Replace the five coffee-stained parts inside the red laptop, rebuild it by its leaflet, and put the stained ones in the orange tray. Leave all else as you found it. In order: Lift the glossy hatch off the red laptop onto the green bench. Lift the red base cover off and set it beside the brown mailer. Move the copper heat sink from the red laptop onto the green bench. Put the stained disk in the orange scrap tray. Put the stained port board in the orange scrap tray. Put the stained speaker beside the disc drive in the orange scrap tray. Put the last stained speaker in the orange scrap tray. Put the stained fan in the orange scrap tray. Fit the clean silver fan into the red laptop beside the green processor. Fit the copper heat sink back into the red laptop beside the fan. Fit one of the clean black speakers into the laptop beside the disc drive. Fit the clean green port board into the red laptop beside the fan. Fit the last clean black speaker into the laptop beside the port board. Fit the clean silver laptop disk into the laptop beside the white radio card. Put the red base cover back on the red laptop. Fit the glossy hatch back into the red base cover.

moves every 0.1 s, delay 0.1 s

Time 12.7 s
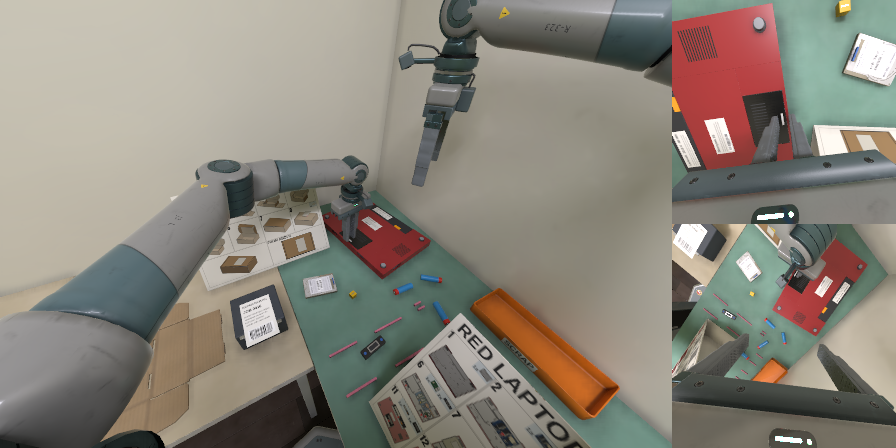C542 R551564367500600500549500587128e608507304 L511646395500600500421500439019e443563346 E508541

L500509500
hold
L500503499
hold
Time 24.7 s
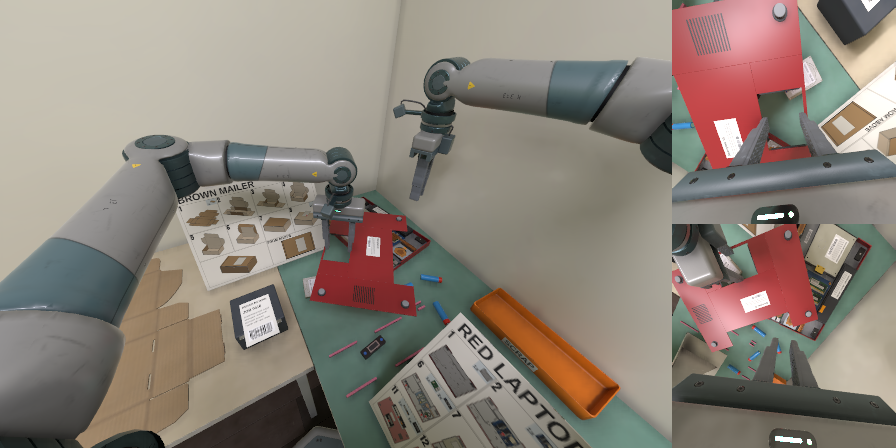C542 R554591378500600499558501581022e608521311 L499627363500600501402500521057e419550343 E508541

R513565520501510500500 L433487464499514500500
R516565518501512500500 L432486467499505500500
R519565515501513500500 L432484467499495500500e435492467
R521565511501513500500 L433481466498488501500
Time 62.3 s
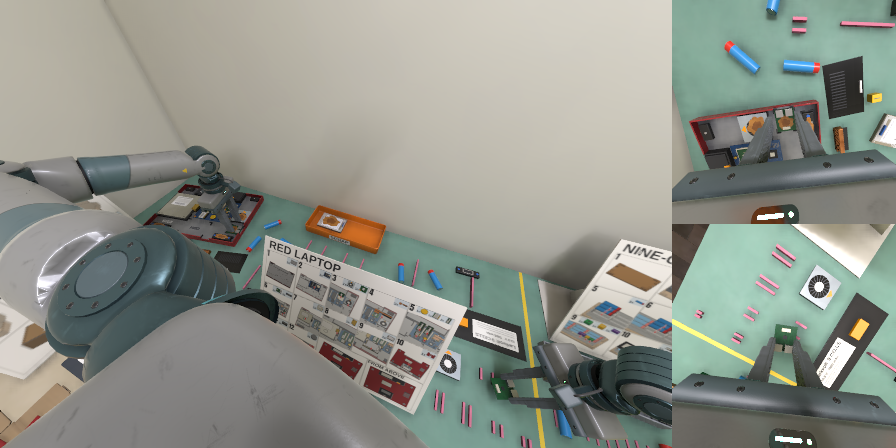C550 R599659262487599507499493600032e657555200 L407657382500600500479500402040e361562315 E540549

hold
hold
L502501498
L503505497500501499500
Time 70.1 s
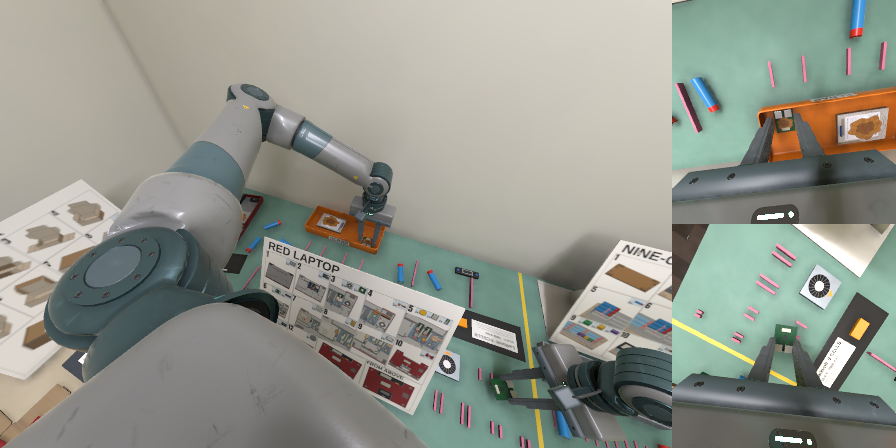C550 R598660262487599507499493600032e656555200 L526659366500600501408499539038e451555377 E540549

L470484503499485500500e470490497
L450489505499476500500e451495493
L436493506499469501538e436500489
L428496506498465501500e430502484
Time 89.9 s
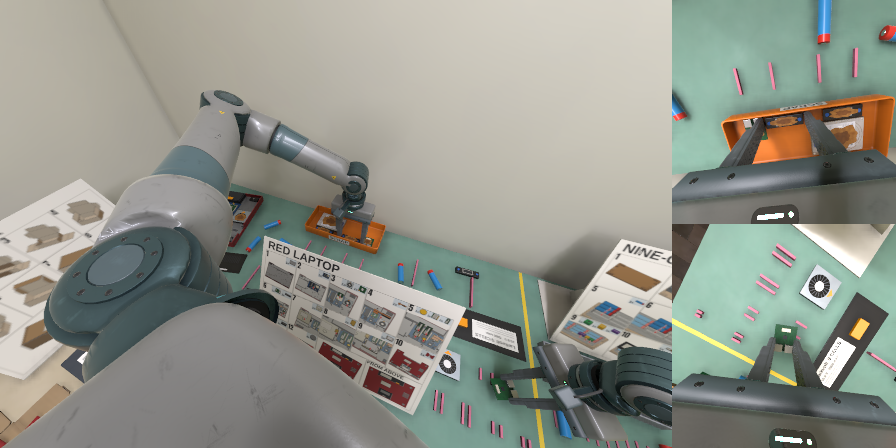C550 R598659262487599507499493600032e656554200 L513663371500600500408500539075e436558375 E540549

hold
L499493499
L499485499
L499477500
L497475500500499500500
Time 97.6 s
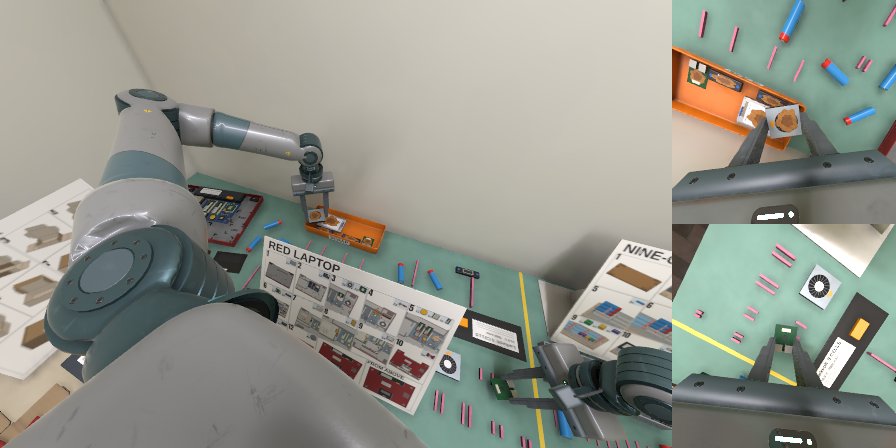C550 R598659262487599507499493600032e656555199 L485651387501600503401501487059e404553363 E540549

L571501489501532500500e568499526
L569503489501531500500e567501522
L558507491501526500500e557503516
L543510492501520500500e545505511
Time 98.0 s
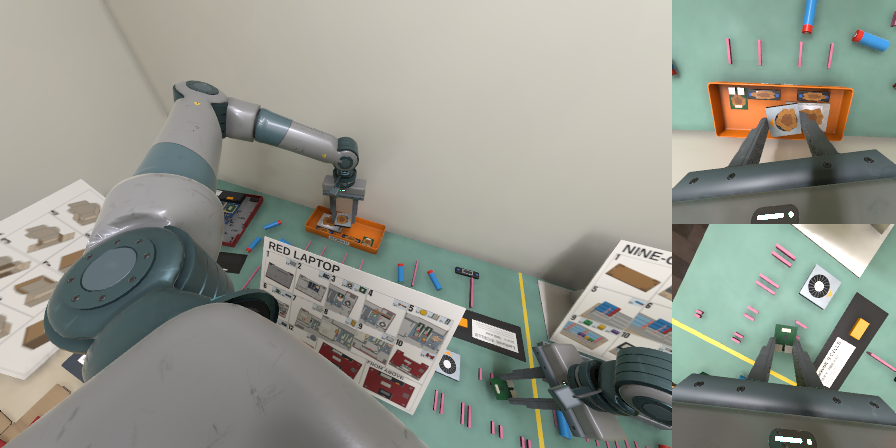C550 R598660262487599507499493600032e656555199 L509652384501600503403500525059e427553372 E540549

L524508495500512499500e527505506
L511503497
hold
hold
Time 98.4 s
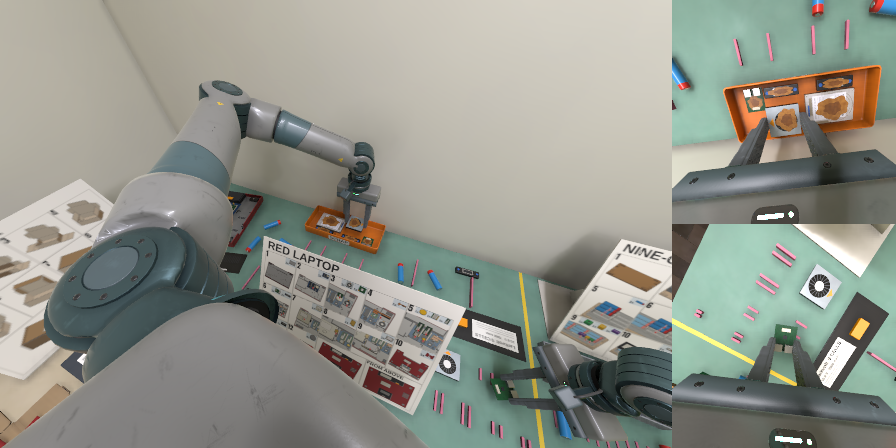C550 R598659262487599507499493600032e656555199 L517654382502600503408501538059e438553375 E540549

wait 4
L499499500
hold
hold
hold
L499506500
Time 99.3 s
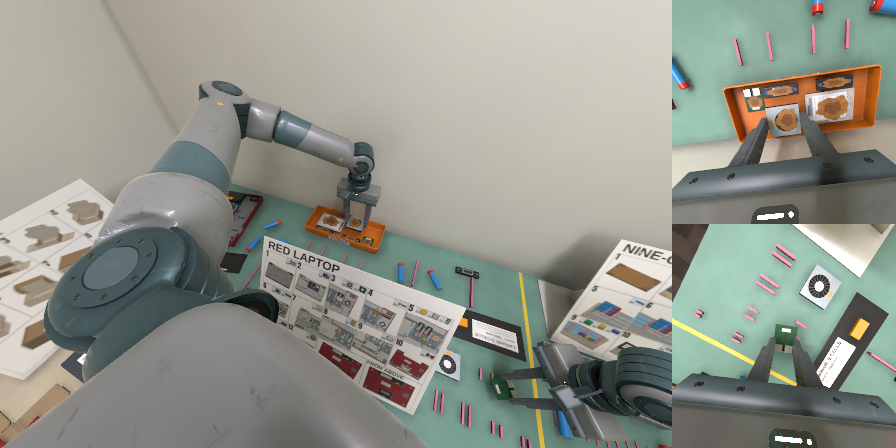C550 R598659262487599507499493600032e656555199 L518654383502600503408501538059e438554375 E540549

L499514500501500501500
L499520499
L500521499501501501500
L500517499
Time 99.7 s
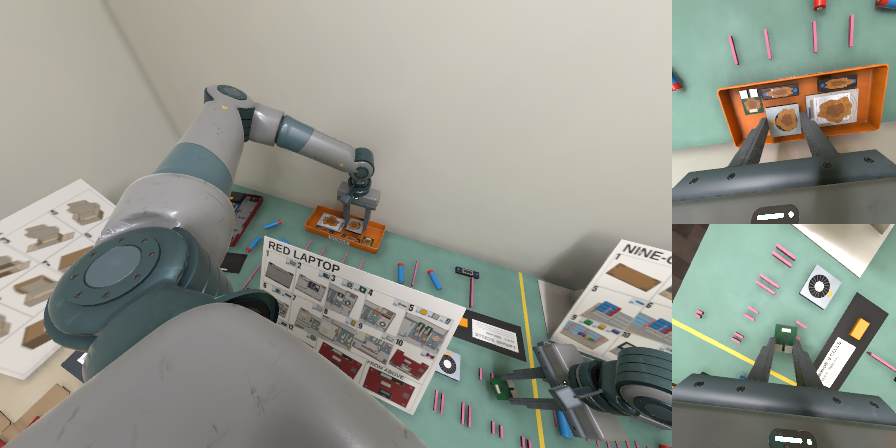C550 R598659262487599507499493600032e656555199 L517660383501600503408500538059e439555375 E540549

L499513499500500500514
L499507499500500499509
hold
hold
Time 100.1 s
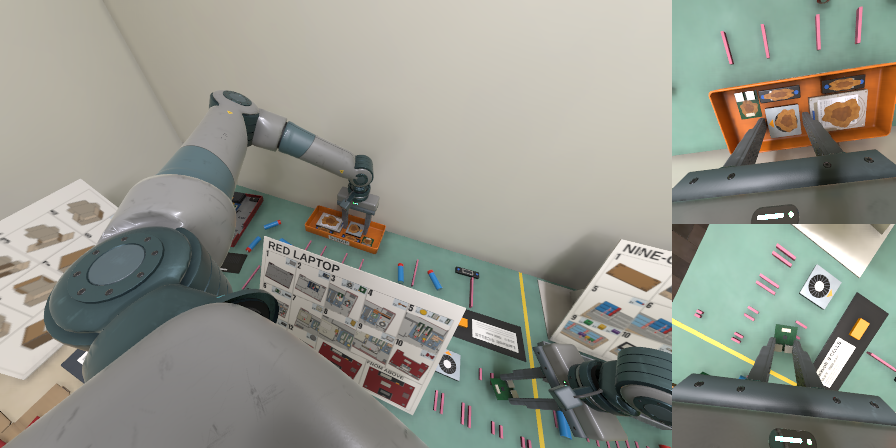C550 R598659262487599507499493600032e656555199 L517664383501600503408500539068e440558375 E540549

hold
hold
R500490499 L500491499
R501482498500501500500 L500482499
R507479492499506500500 L500475500
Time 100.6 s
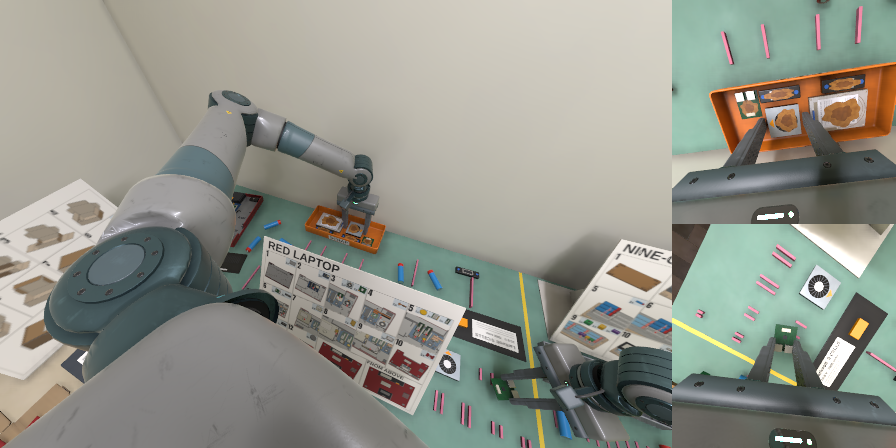C550 R598658262487599507499493600032e656554199 L517663383501600503408500539068e440558375 E540549

R515483484498514500500 L500474499
R527486475496522499500e499490463 L503477495500498501500
R535488468495528498500e498491452 L508479490500495501500
R540490463495531497500 L516481484500490501500
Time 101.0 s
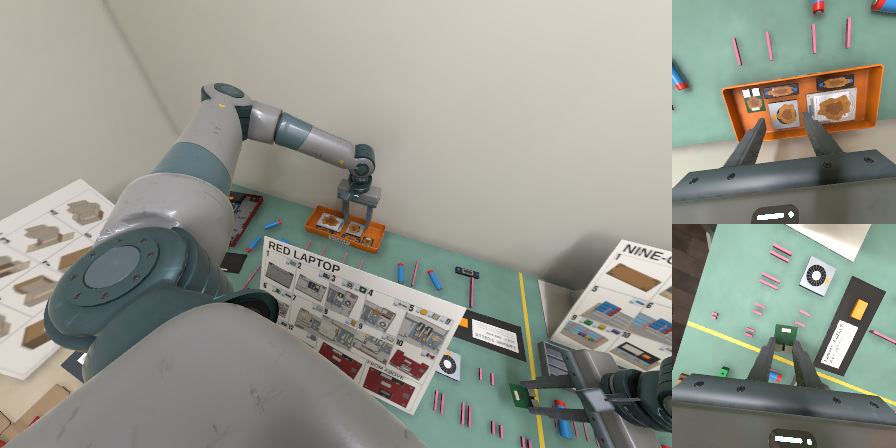C550 R605652256489599506517496598032e656551190 L518655382501600503407500538068e439555375 E540549

R541491461495533497500e492505441 L522483477501486501509e526489503
R541492461495533497500e489509444 L529484471501482501500
R542492461495533496500 L534484465501479502500
R542492462496533496500 L539485459501475502500
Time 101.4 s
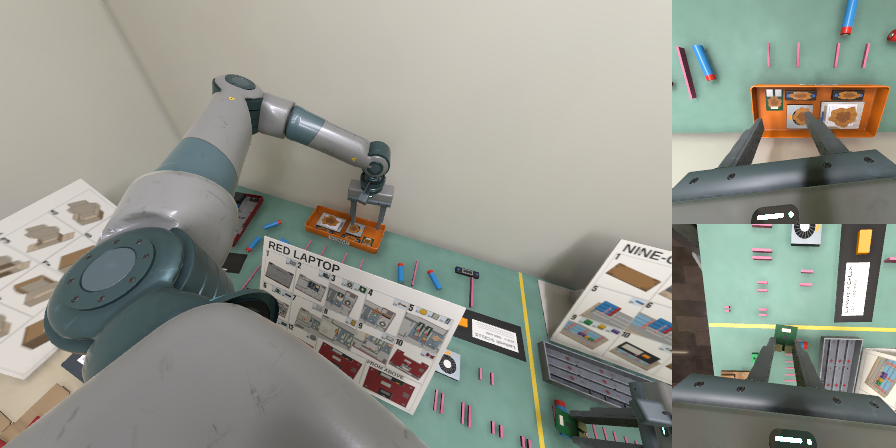C550 R619649244494600504553500585032e654551170 L526649375499600505402498521077e446551376 E540549

R541492463496532496500 L543485454501472502500
R534493468497528497500 L546487449501469501500
R526494475498521497500 L548488446502467501500e567495493
R515496485499513498500 L547491444502466501500e572496488
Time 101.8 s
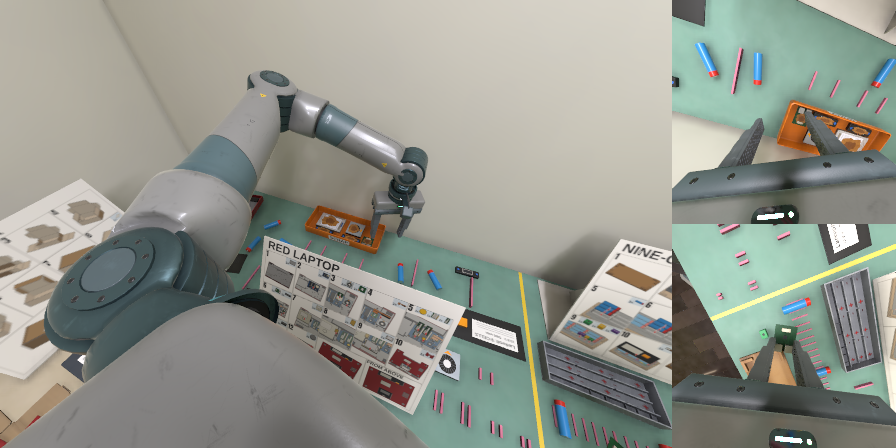C550 R632647232498600501580501560032e648553153 L542644359495600505401496487077e464549377 E540549

L546493443503466501500
L544496441503466501500
R499499500499500499500 L542498439503467501500
L539501438504468502500
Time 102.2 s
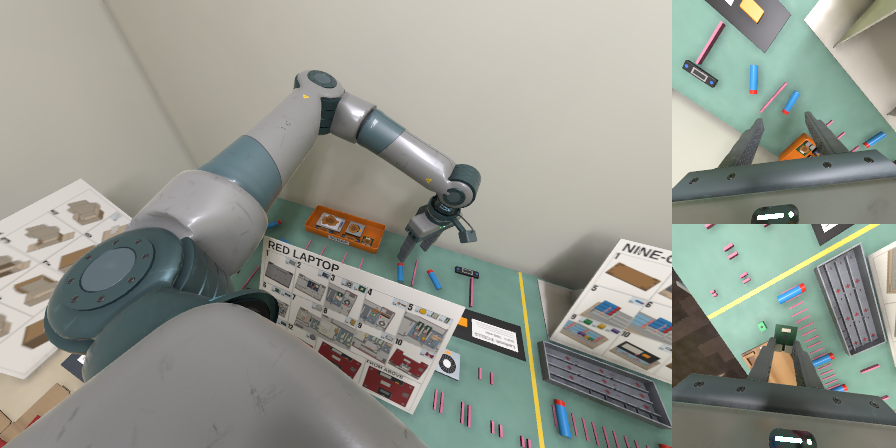C550 R635646229500600501585500553032e646553148 L558642339491599506414495448077e488548372 E540549

L536504435504469502500
L532507434505473502500e567508462
L527508432505477503500e562508460
L517509432504482503500e557509458
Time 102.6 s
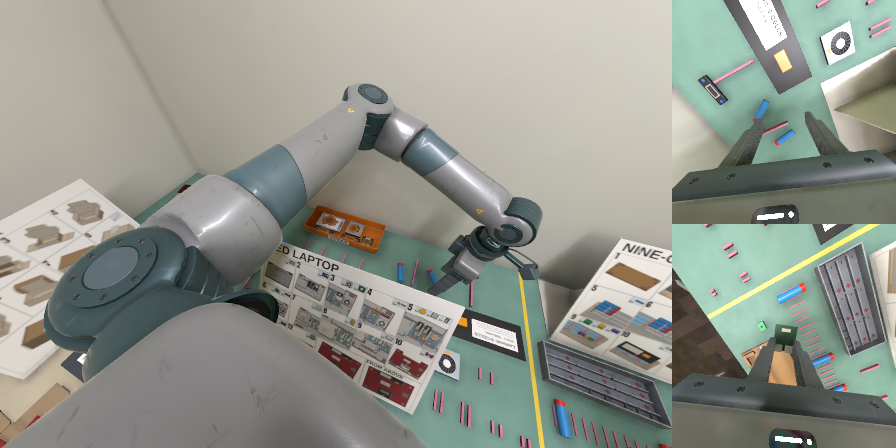C550 R635646229500600500585500553032e646553149 L571644317485599507438497422077e512551361 E540549

L509510433504485504500
L500510438503489504500
L495510444503491503500
L491510451502492503500
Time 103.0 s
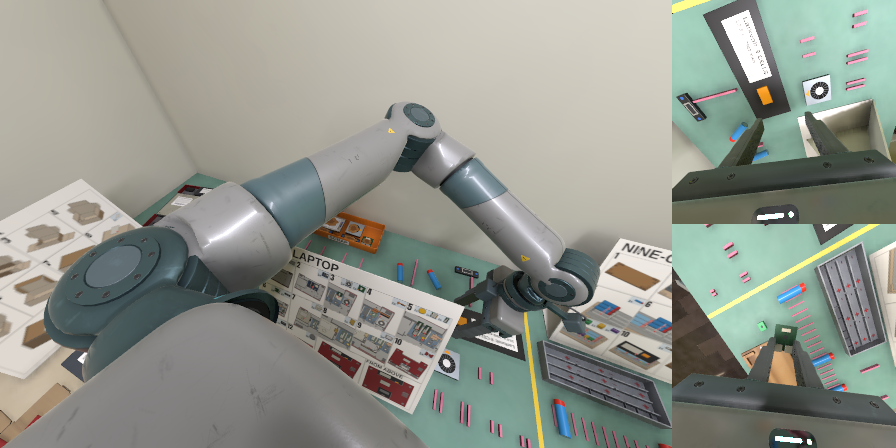C550 R635646230500600500585500553032e646553149 L574647295479597509453498412077e531554348 E540549

L490512457502493502500
L490517463502494502500
L491521468502495502500
L493522478
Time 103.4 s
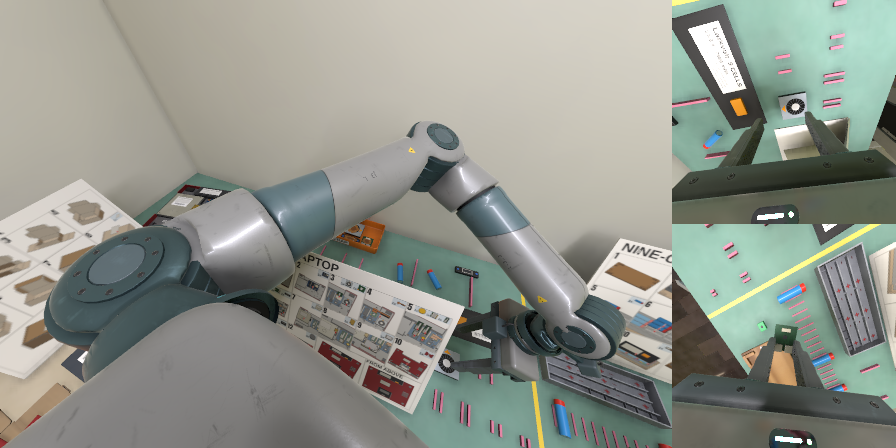C550 R635646230500600500585500553032e646553150 L571653280475596510460500408077e539558338 E540549

L495520487
L498513495
hold
L499501500
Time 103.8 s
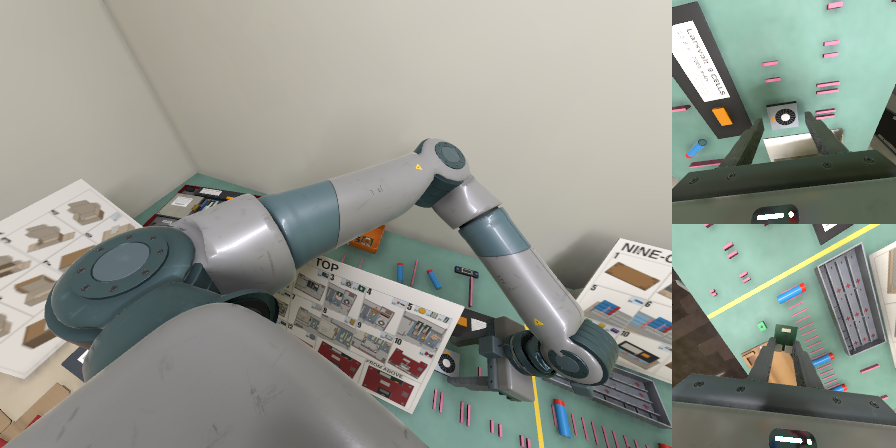C550 R635646230500600500585500553032e646553150 L570659275474596510462500407077e542564334 E540549

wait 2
L498499500500499500500
hold
R498498500
hold
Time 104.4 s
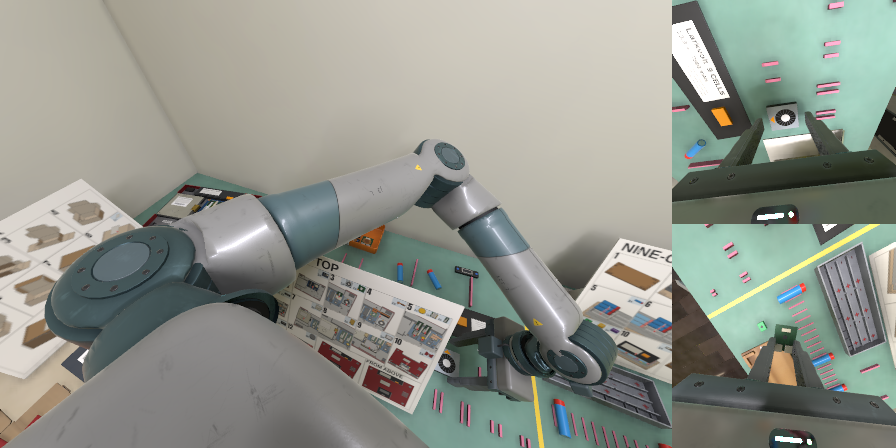C550 R635646230500600500585500553032e646553150 L570659275474596510463500407077e542564334 E540549

hold
hold
L496510502500501499500
L494519503
L494519503
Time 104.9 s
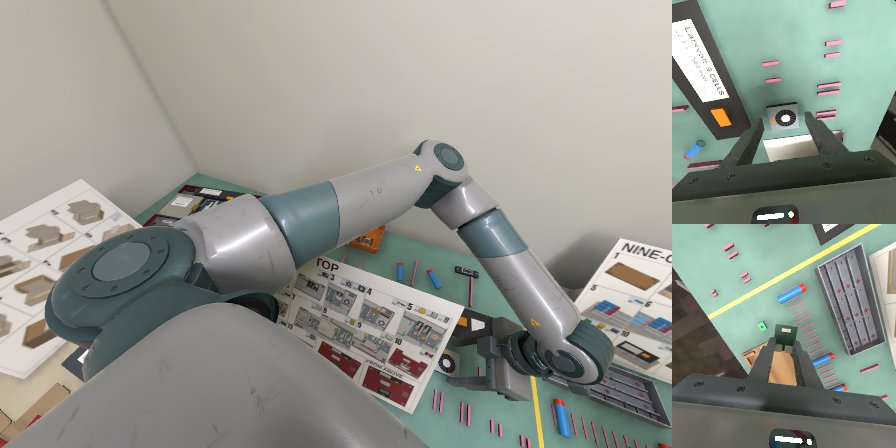C550 R635646230500600500585500553032e646553150 L570661276474596510462500407077e542565334 E540549

hold
L498503500
hold
L498500500500500499460
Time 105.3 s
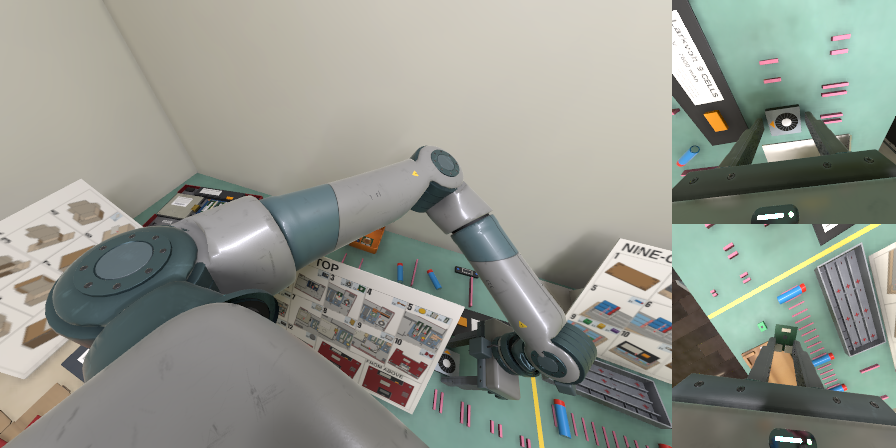C550 R635646230500600500585500553032e646553150 L569665276474596510462500407077e541568334 E540549

L499499500500500499460
L499499500500500500460
L499499500500500500490
L499498500500500500490
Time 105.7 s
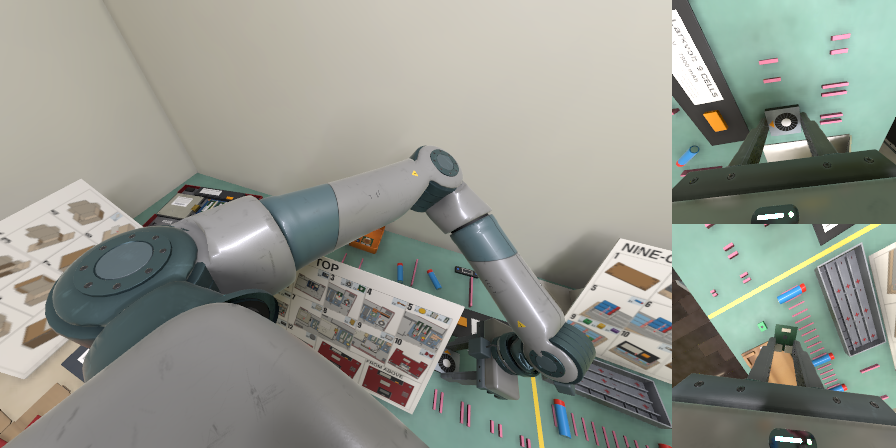C550 R635646230500600500585500553032e646553150 L569665276475596510462500407059e541568334 E540549

L499495500500500500490
L499491500
L499485500
L499481500
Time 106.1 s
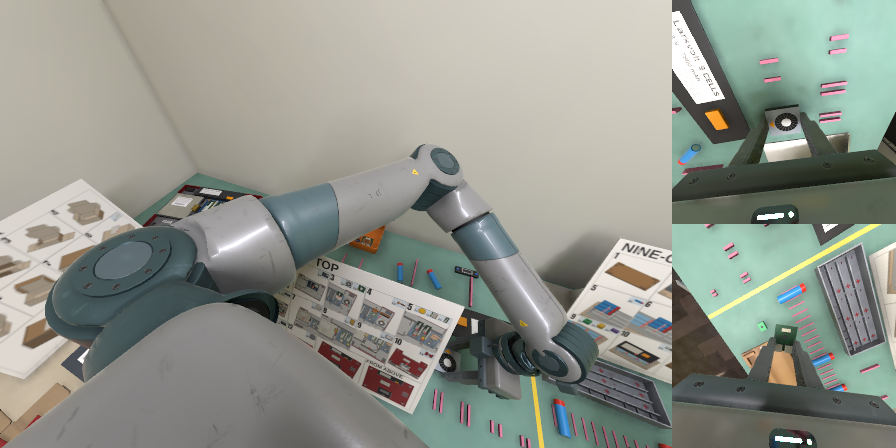C550 R635646230500600500585500553032e646553150 L569663276475596510462500407059e541567334 E540549

L499484499
L498491499
hold
hold
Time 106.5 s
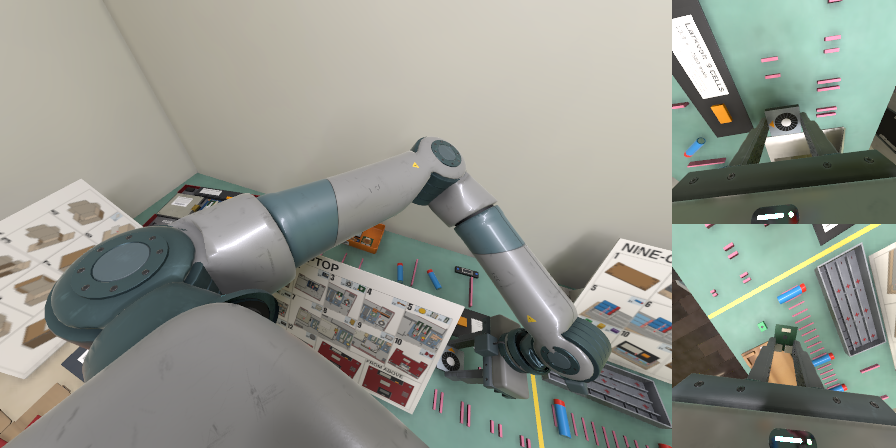C550 R635646230500600500585500553032e646553150 L569659276475596510462500407059e541564335 E540549

hold
hold
hold
L498500501
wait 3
L501491502
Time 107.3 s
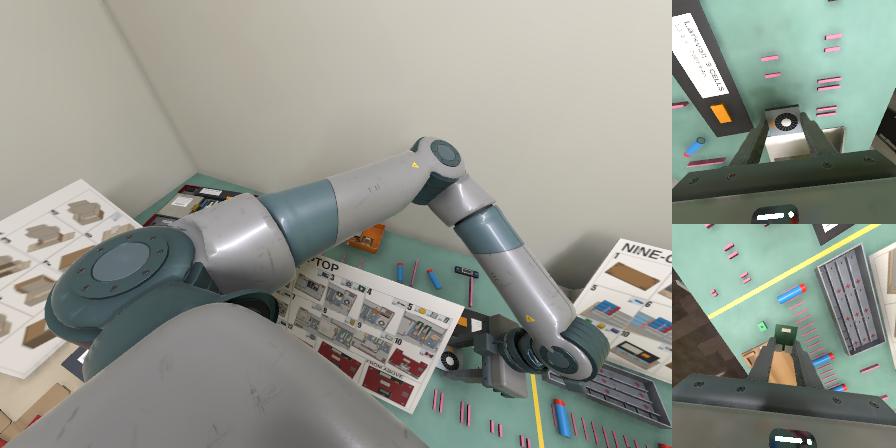C550 R635646230500600500585500553032e646553150 L569659276475596510462500407059e541564335 E540549

L504483506
L509477514501499500500
L513477522501498500500
L516479530501497500500
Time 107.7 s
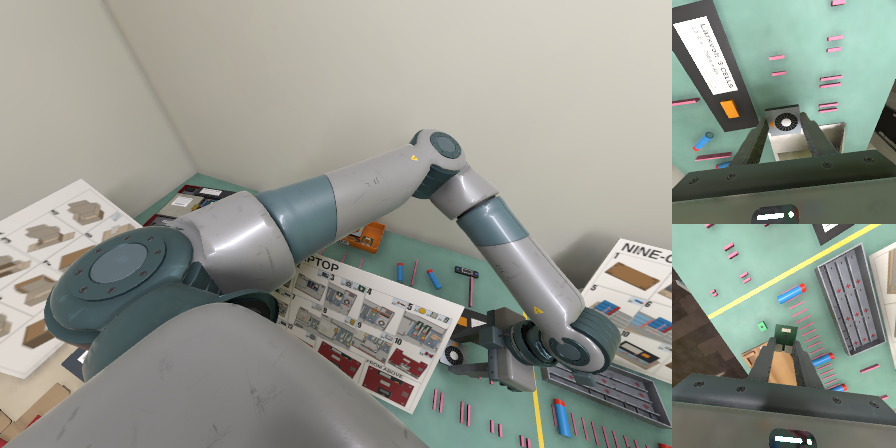C550 R635646230500600500585500553032e646553150 L571654279474596510463500407059e540561336 E540549

L516481536500497499500
L513484544500497499500
L507485552501496499500
L492487558501496500500
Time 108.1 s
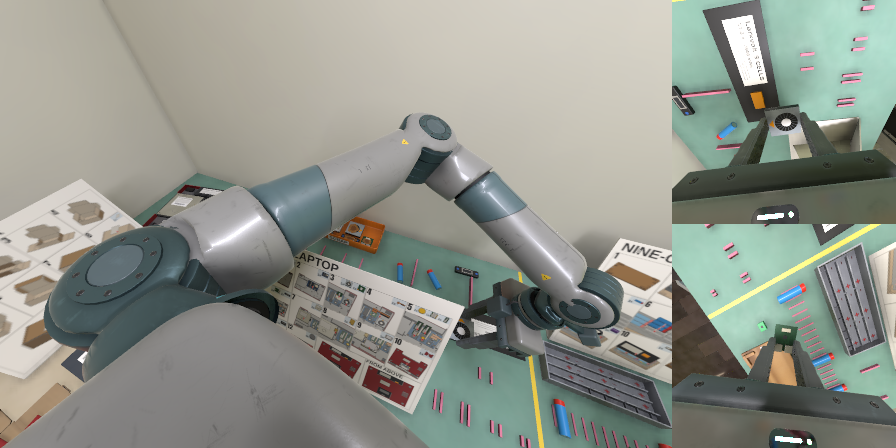C550 R635646230500600500585500553032e646553150 L576648293475596510466500406059e536556341 E540549

L477488561501496500500
L460490559501497500500e451485542
L448491555501497500500e444485543
L440493548e441487540
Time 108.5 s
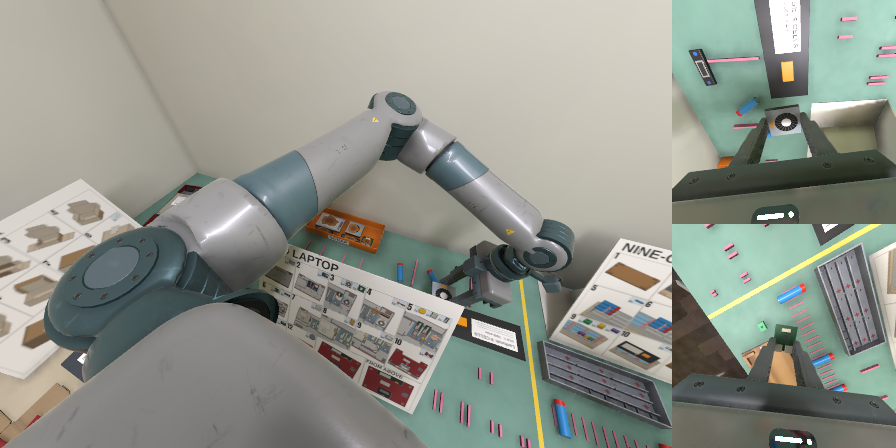C550 R635646230500600500585500553032e646553149 L568644313475596509470502404059e523552354 E540549

L436494543500498500500e439489536
L432495539500498501500
L431495537
L430496536500498501500
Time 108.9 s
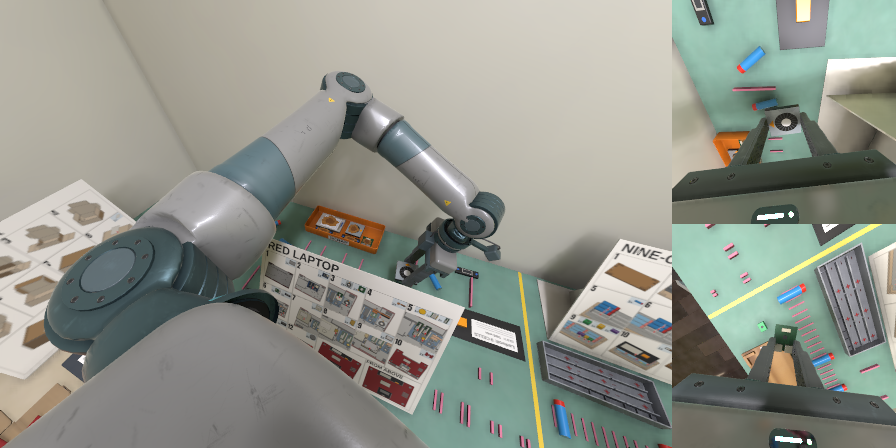C550 R635646229500600500585500553032e646553149 L546643328475596509473502404059e502548367 E540549

L430496535
L430496534e424493517
L429496534500499501500e421493512
L430496534e418495507
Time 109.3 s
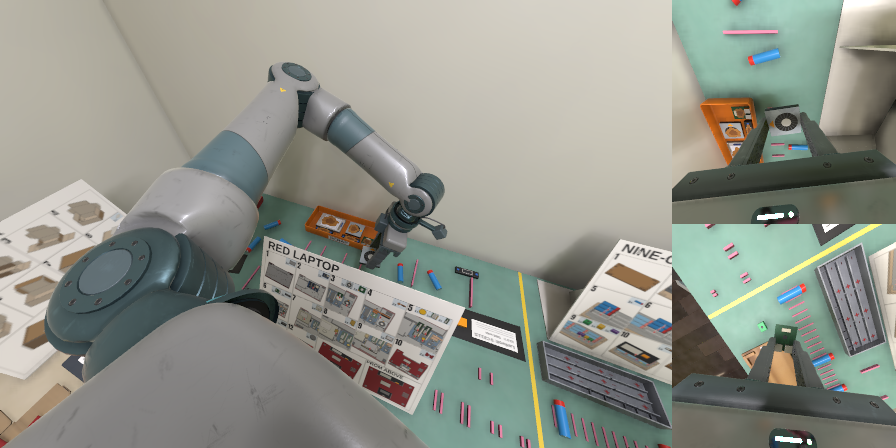C550 R635646229500600500585500553032e647553149 L522641340475596509474502403059e475546375 E540549

L430496535e417499501
L430496536501499500500e414499495
L430497537e413499489
L430498537500498501500
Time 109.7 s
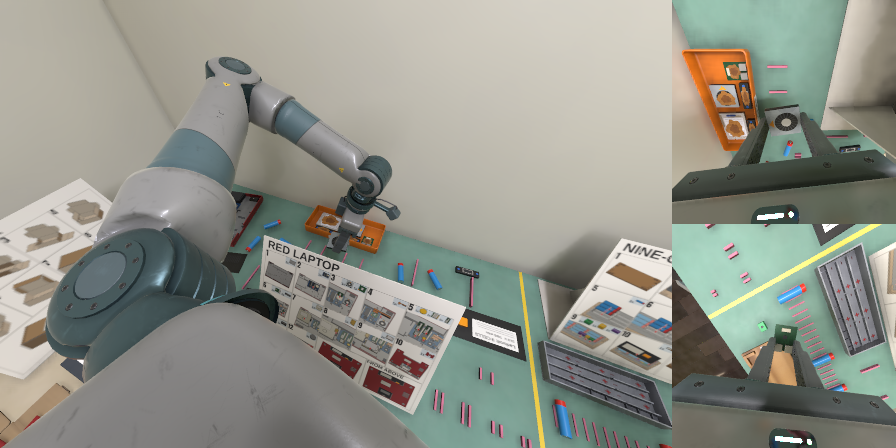C550 R635646229500600500585500553032e647553149 L498640352475596508475502403059e446544376 E540549

L431499536
L432499537
L432501536
L431503536
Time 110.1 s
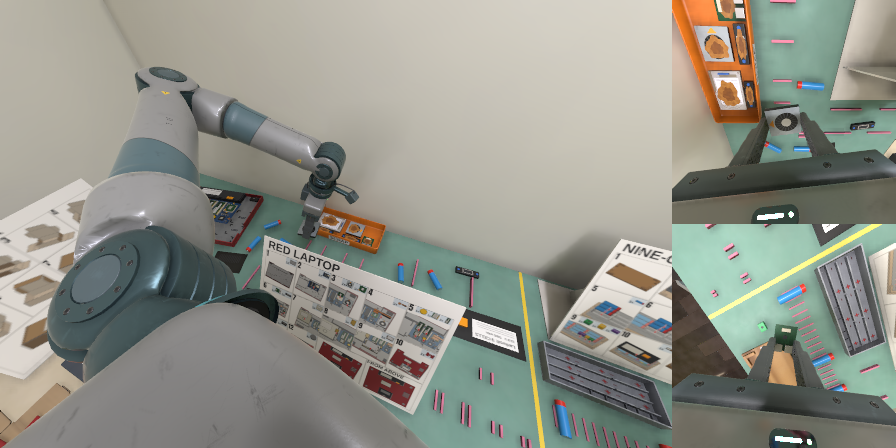C550 R635646229500600500585500553032e647553149 L475640365474596507476501403059e416546368 E540549

L430505535501499500500
L430506535
L430508534501499501500
L430510533
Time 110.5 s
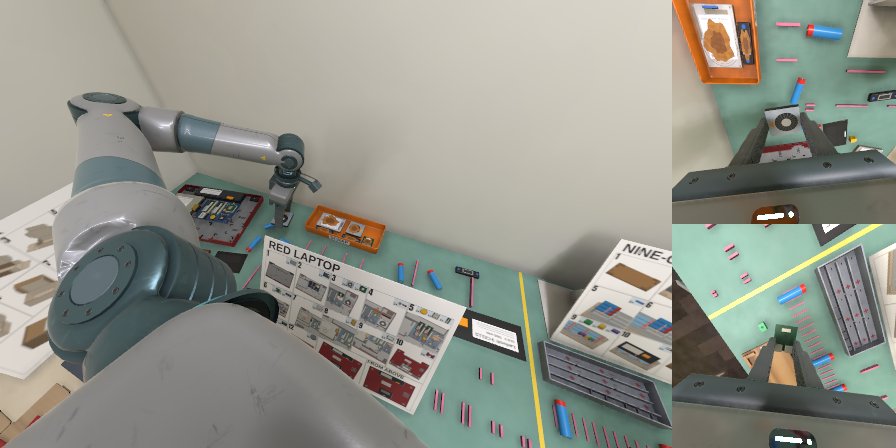C550 R636646230500600500585500553032e647553149 L451642377475597507477501403059e391552354 E540549

L431512532500499501500
L435512529
L441512527
L449513522
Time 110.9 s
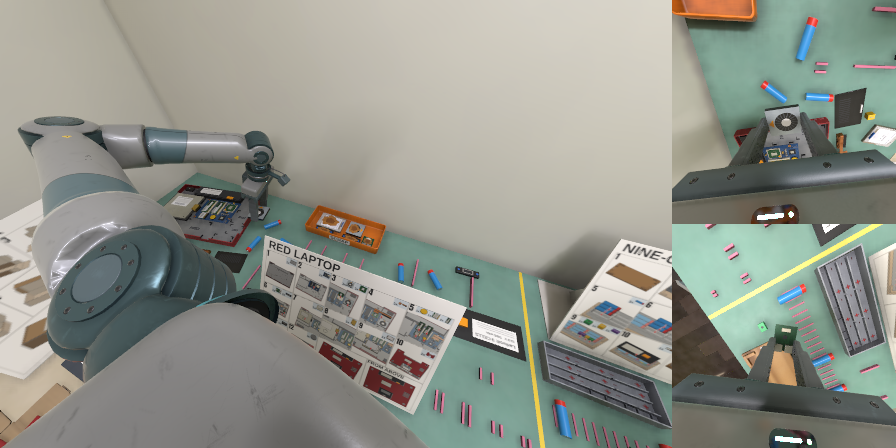C550 R636646230500600500585500553032e647553149 L428646388475597506478500402059e377557341 E540549

L456513519
L461514517
L465516515
L473516511
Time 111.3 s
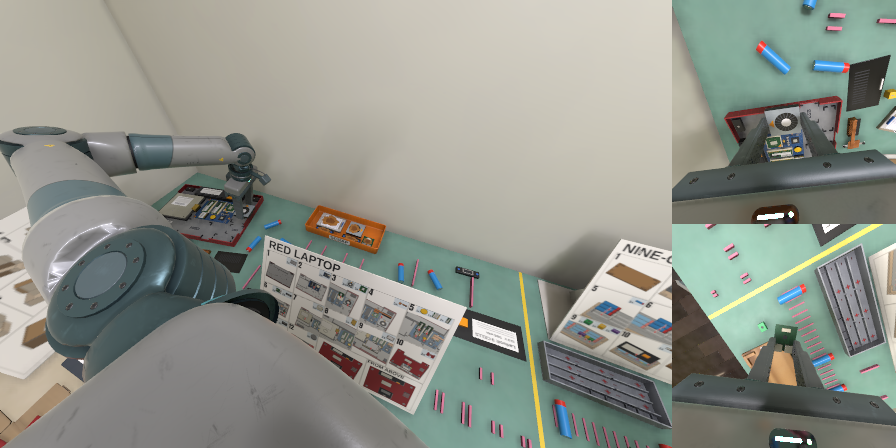C550 R636646230500600500585500553032e647553149 L413651395474596506478500402059e372559335 E540549

L481515507
L490510504
hold
hold
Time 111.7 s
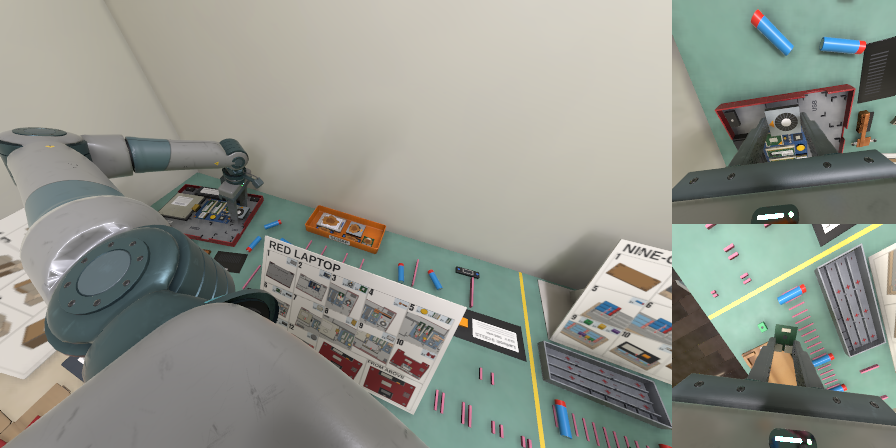C550 R636646230500600500585500553032e648553149 L406657398474596506478501402059e372559334 E540549

L500499498500499500500
hold
hold
hold
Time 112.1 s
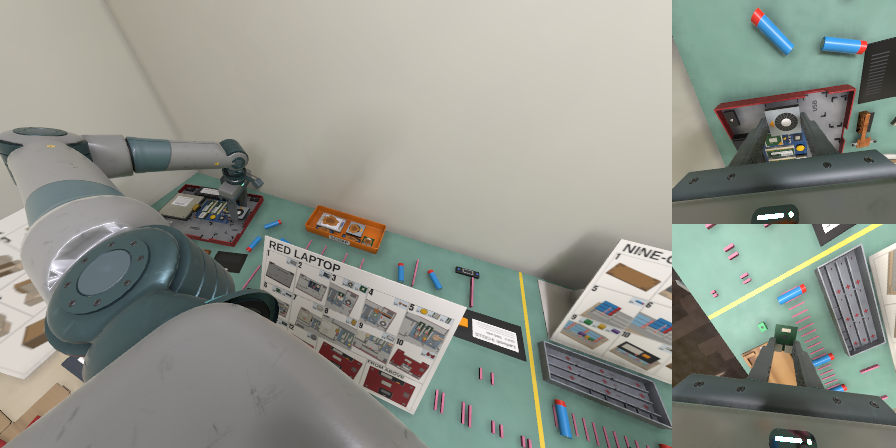C550 R636646230500600500585500553032e648553149 L406657397474596506479500402059e372559334 E540549

hold
hold
L502499499
hold
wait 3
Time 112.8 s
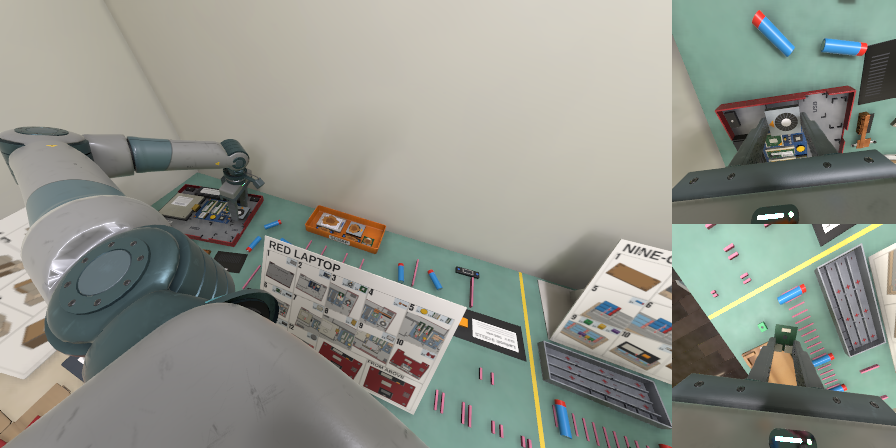C550 R636646230500600500585500553032e647553149 L407657397474596506479500402059e372558335 E540549

L499506498
L499514498
L500515499500500501500
L500511500
L500506500
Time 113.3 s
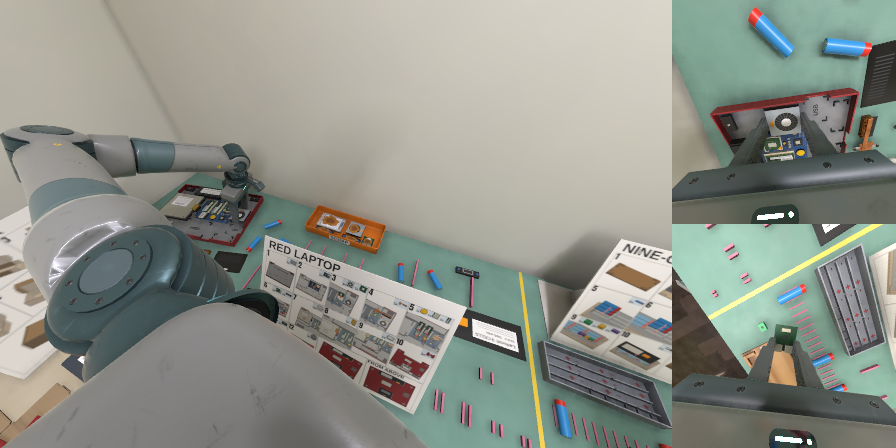C550 R636646230500600500585500553032e648553149 L407661397474596506479500402059e373558336 E540549

hold
hold
hold
L500499499500500500514
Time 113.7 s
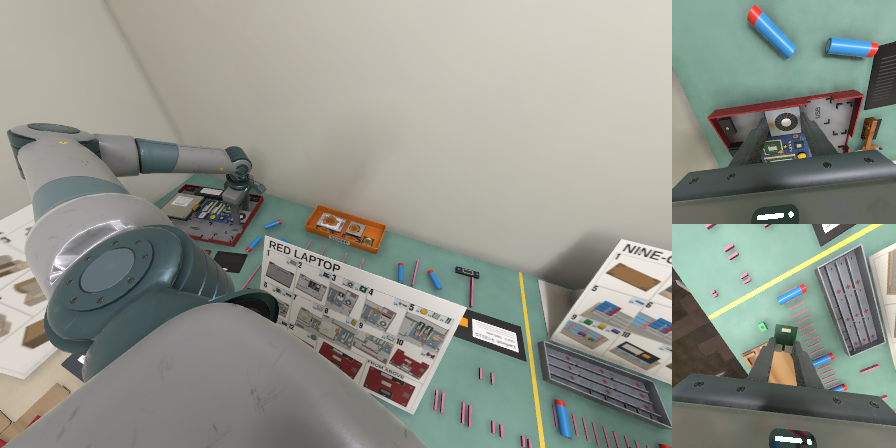C550 R636646230500600500585500553032e647553149 L407662397473596506479500402059e374558337 E540549

L500499499500500500509
hold
hold
L500493499
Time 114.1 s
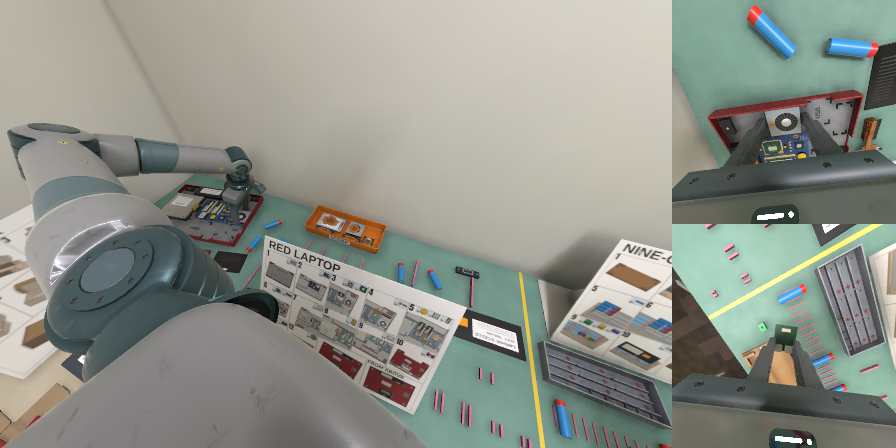C550 R636646230500600500585500553032e647553149 L407662397473596506479500402068e374558337 E540549

L500482499
L499477498501496499500
L497479495503489498500
L493486491505479497500
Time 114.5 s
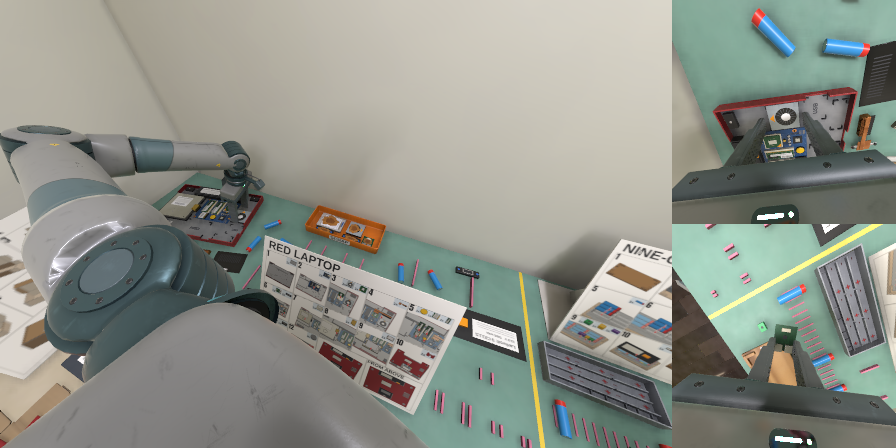C550 R636646230500600500585500553032e647553149 L406657397474596506482501402068e373558335 E540549

L490490488507470496500
L487492485508464495460e485508477
L485493483509461495460e484509475
L485495482508461495466
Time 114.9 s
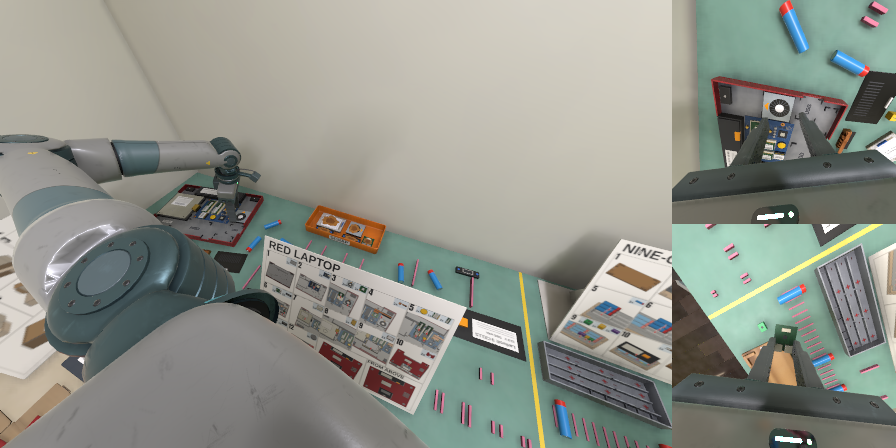C550 R636646230500600500585500553032e647553149 L403654393477597505517509402040e368559329 E540549

L484497481508461495500
L485497482507460495500
L485498481507460495500e487508474
L485498482507460495500e488510474
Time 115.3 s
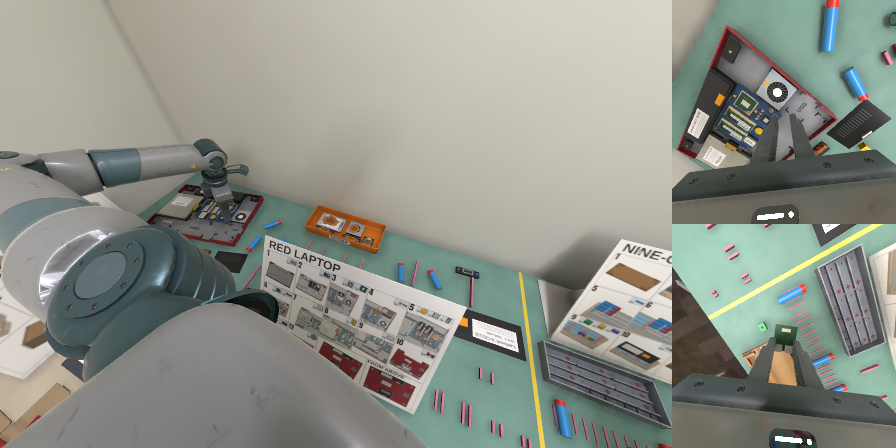C550 R636646230500600500585500553032e648553149 L398653387480598504561515422022e363562320 E540549

L484499482507460495500e488512472
L484499482506460495500e489512472
L485499481505460495500e490510473
L485499481505460495500e492512474
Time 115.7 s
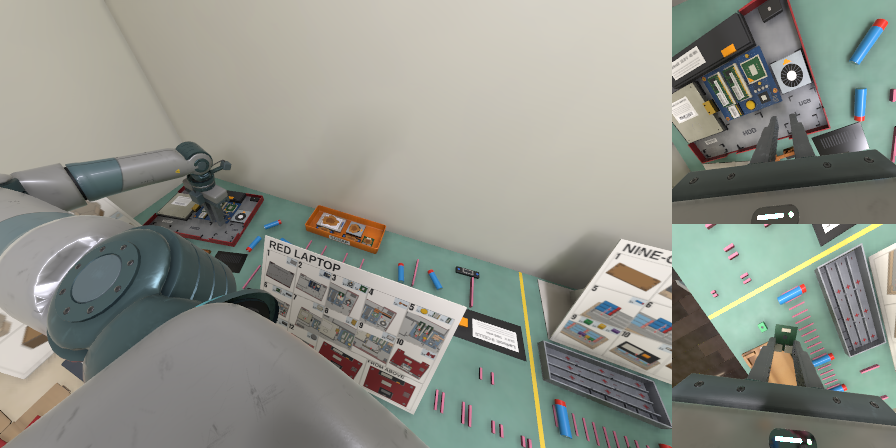C550 R636646230500600500585500553032e648553150 L393653381485599503591515461022e359565311 E540549

L485499482505460496500e492512473
L484499482504460496500e493513473
L484500482504460496500e494512474
L485500481503460496500e495513474
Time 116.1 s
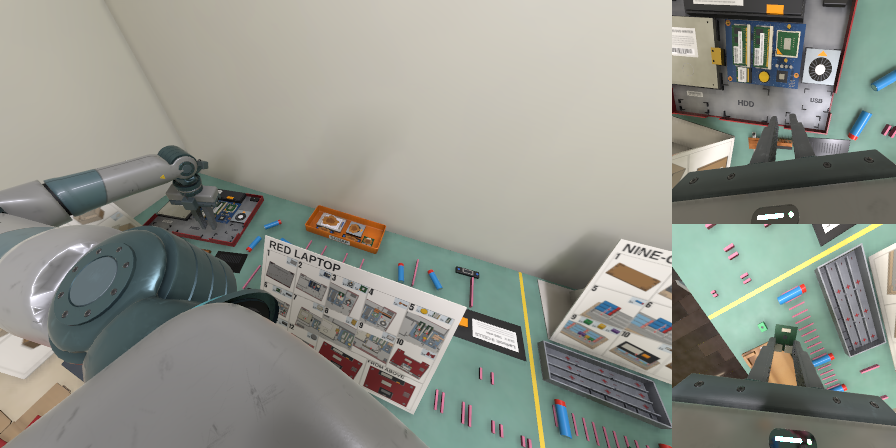C550 R636646230500600500585500553032e648553150 L387652375489599502599511509022e356570301 E540549

L485500481503460496500e496513474
L485500481502460496500e497514475
L484501481502460496500e498514475
L484502482502460496500e498514474
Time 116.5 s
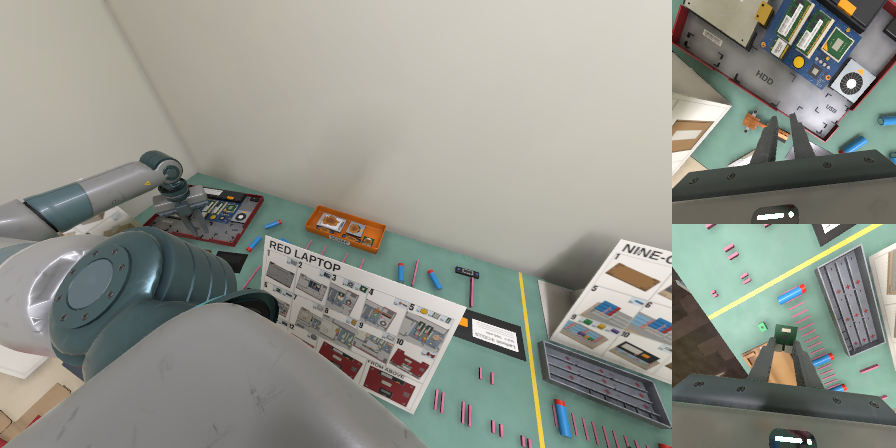C550 R636646230500600500585500553032e648553150 L382653369493600501583505555022e354574292 E540549

L485502482501459496500e499514476
L485503482501459497500e500514477
L485505482500459497500e501515478
L487506485500463497500e502515480
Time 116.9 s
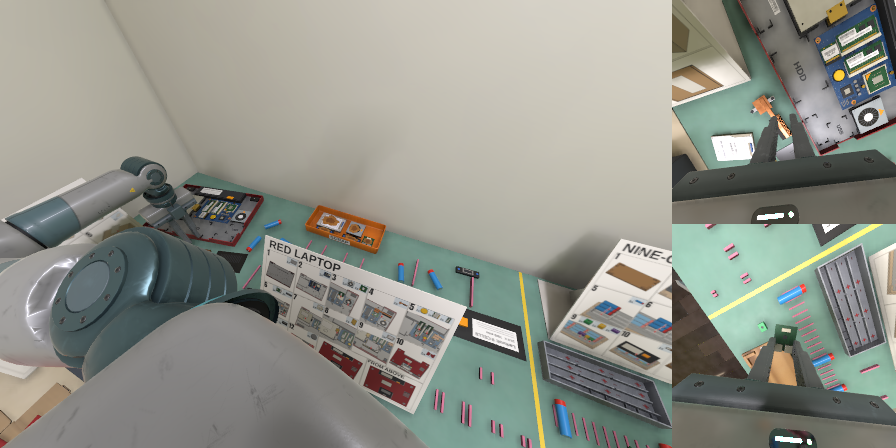C550 R636646230500600500585500553032e648553150 L377654363497600500548501588022e354579283 E540549

L490507488500470497500
L494506492500480498500
hold
L498501498500496500500
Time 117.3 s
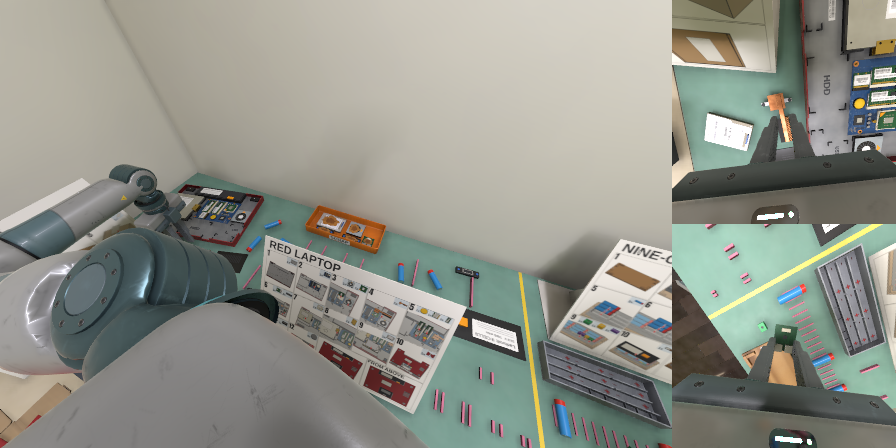C550 R636646230500600500585500553032e648553150 L374656359500600500516500599022e355584277 E540549

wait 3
L500499499
hold
L501502498
L502506497
